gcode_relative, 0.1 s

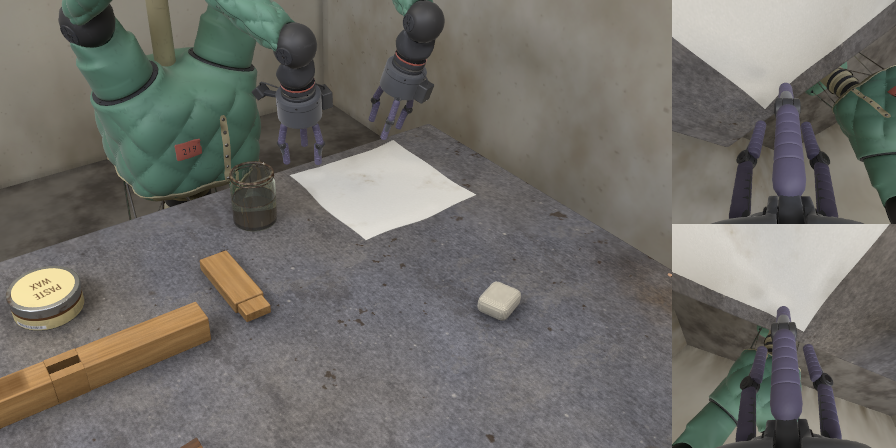R 538 57 48, -16 13 -98, 79 -57 -21, 57. L 532 263 48, -27 -12 -96, -12 -98 16, 55. Camera 1626 -569 749, -69 45 -57, 54 84 0

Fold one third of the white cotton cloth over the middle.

T1 G91 G1 X-0.5 Y0.1 Z0.5 A0.0 B0.4 C0.2 S56.9
